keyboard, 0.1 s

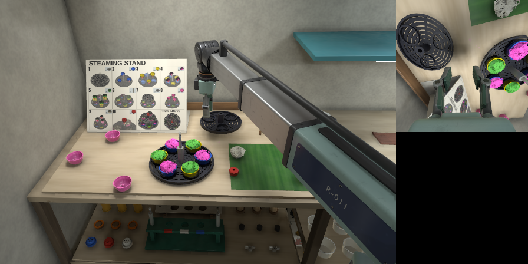R 24 526 952, 0 100 0, -23 0 -97, 46. Base. Camera 1456, -1 55 84, 100 3 0

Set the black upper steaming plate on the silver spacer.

> d11 f6 w19 x1
